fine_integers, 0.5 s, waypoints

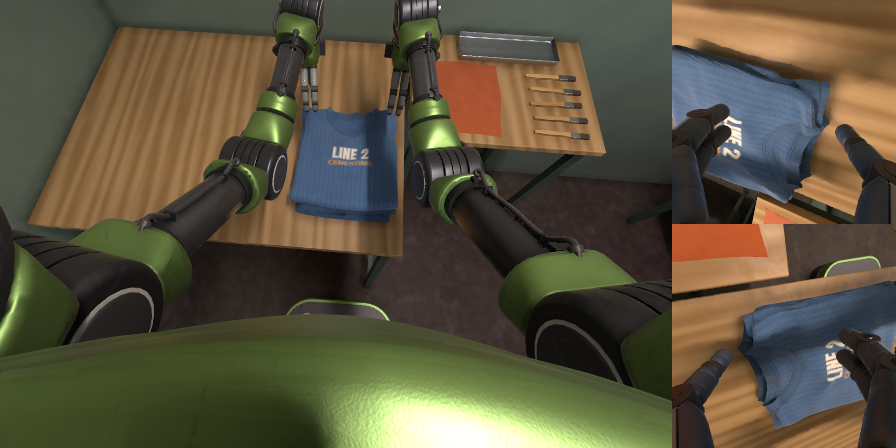R 711 -111 160, -27 1 -96, -96 6 27, 104, tips 0 -61 145, 12 60 147, -12 60 147. L 707 116 159, -27 -2 -96, 96 10 -27, 104, tips 0 61 146, 12 -60 147, -12 -60 147. Base. Camera 91 4 816, 34 3 -94, 7 -100 0
71052,-11147,15952,20083,-21452,-2852,10432,0,-6127,14538,1151,6025,14673,-1152,6006,14662,70670,11637,15863,-19684,-21853,2885,10419,0,6093,14589,1151,-6041,14653,-1152,-6032,14656,0,0,0

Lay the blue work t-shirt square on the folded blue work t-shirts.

66855,-14080,22205,20842,-22226,-1573,10472,0,-6153,14533,1151,6060,14667,-1151,6041,14656,66376,14323,22020,-20408,-22640,1529,10463,0,6119,14584,1151,-6076,14646,-1152,-6067,14650,-7,0,0
